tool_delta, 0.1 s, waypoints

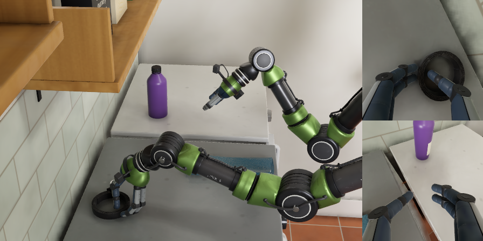R 89 848 1634, -52 74 43, 54 -11 83, 36, tips 0 -27 145, 12 26 147, -12 26 147. L -172 946 1203, -35 93 -15, -74 -18 65, 20, tips 0 19 146, 12 -18 147, -12 -18 146. Camera 970, -1 49 87, 100 1 0

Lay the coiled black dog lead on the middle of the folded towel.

R500500499500499499501t500500500i500500500m500500500 L500500500501500499491t500495500i500505500m500505500
